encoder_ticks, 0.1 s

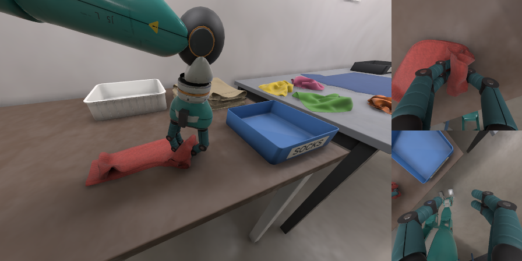R joints 85 84 -58 108 -76 99 -33, 415 -317 281, 1 1 -100, -20 -98 -1, 56, tips 0 -37 146, 12 36 147, -12 36 147. L joints 84 34 -86 94 -103 81 -26, 435 69 24, 4 13 -99, -25 -96 -14, 6, tips 0 12 147, 12 -11 148, -12 -11 148. Torso joints 484. Base. Head 8 35. Camera 195 12 257, 81 11 -57, 14 -99 0
3019,2998,1386,3274,1187,3172,1677,56,0,-37,146,12,36,147,-12,36,147,3004,2440,1068,3114,878,2970,1751,6,0,12,147,12,-11,148,-12,-11,148,484,0,0,2048,2139,2446

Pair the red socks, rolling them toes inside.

3020,2998,1387,3275,1188,3172,1677,56,0,-37,146,12,35,147,-12,36,147,2972,2493,1108,3138,908,2912,1715,0,0,-4,139,12,2,142,-12,3,142,484,0,0,2048,2138,2446
